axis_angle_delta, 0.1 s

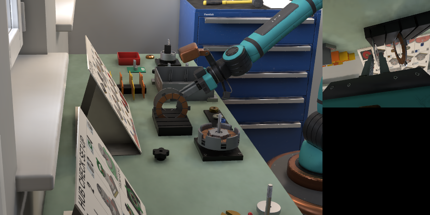R 623 265 83, 82 19 -54, -23 97 0, 16. Base. Camera 531 2014 676, 8 -94 -34, -99 -10 3

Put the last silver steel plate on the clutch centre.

position: 0.0 0.0 0.0; gripper: 0.0
base: 0.0 0.0 0.0
